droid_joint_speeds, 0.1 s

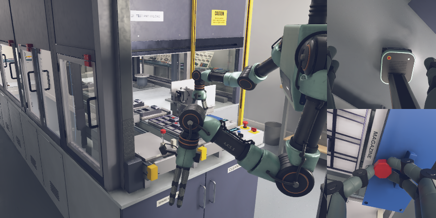R joints 34 44 47 35 -91 169, 496 -624 287, 0 0 -100, -96 28 1, 17, tips 0 -17 145, 12 17 146, -12 16 146. L joints 2 -2 120 -3 -114 89, 428 230 310, 13 1 -99, 2 -100 0, 126, tips 0 75 145, 12 -74 147, -12 -74 147. Torso joints 931. Base. Camera 278 989 798, 25 -92 -29, -97 -26 0

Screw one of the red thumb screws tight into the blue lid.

[0.00, 0.00, 0.00, 0.00, 0.00, 0.00, 0.98, 0.000, -0.115, 0.048, 0.000, 0.104, 0.041, 0.000, 0.092, 0.033, 0.00, 0.00, 0.00, 0.00, 0.00, 0.00, 0.00, 0.000, 0.000, 0.000, 0.000, 0.000, 0.000, 0.000, 0.000, 0.000, 0.000, 0.000, 0.000, 0.00]
